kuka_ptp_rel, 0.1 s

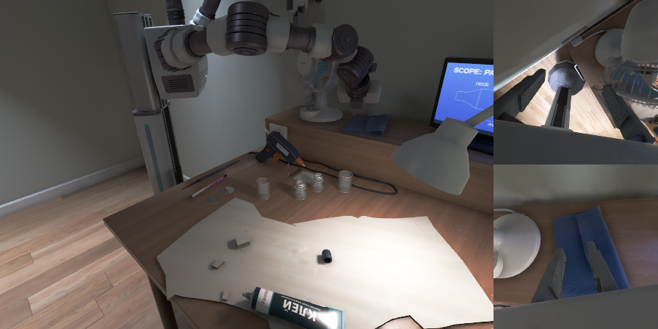R joints 104 49 -119 71 -33 34 70, 679 -292 166, 39 56 -73, 85 -52 5, 37. L joints 152 -9 -146 77 -28 72 -172, 513 -6 397, 0 0 -100, 0 -100 0, 104. Torso joints 634. Camera 324 -1165 428, -4 90 -44, 100 1 -7

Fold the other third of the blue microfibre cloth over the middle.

R: PTP_REL {A1 -1.00, A2 0.65, A3 -0.04, A4 2.01, A5 1.46, A6 -1.84, A7 0.51}
L: PTP_REL {A1 -0.06, A2 0.03, A3 0.06, A4 0.14, A5 -0.01, A6 -0.19, A7 0.05}
SET_torso({t1 1.0})
